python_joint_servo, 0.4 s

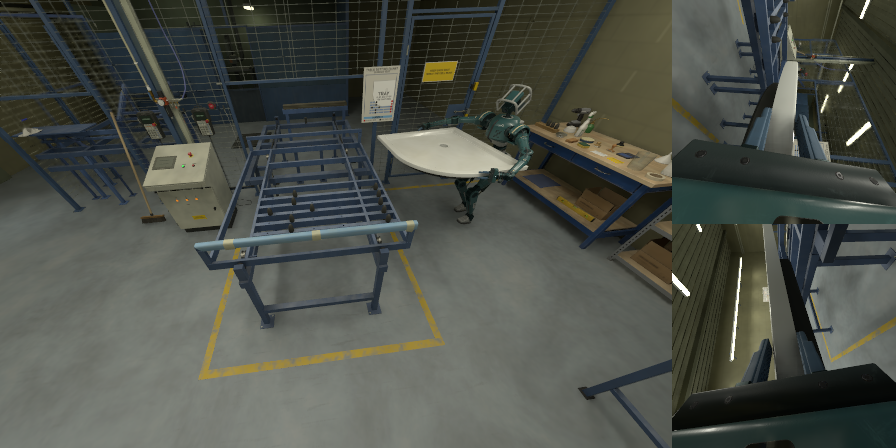R joints 69 62 -85 36 9 58 -27, 636 -537 1007, 85 51 -11, 0 -21 -98, 36. L joints 71 61 -87 37 9 57 -26, 645 524 1019, 85 -52 -10, -2 -21 98, 35. Torso joints 402. Base. Camera 2175 1889 2012, -15 -73 -67, -97 23 -3
right.servo_j([1.198, 1.078, -1.490, 0.624, 0.161, 1.010, -0.464])
right.gripper.move(0.036)
left.servo_j([1.234, 1.067, -1.511, 0.641, 0.162, 0.995, -0.461])
left.gripper.move(0.035)
torso.move(0.402)
base.move(0.000, 0.000, 0.000)

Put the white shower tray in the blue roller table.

right.servo_j([1.208, 1.135, -1.444, 0.722, 0.214, 0.983, -0.490])
right.gripper.move(0.000)
left.servo_j([1.238, 1.117, -1.465, 0.724, 0.219, 0.974, -0.489])
left.gripper.move(0.000)
torso.move(0.405)
base.move(0.111, 0.002, -0.011)
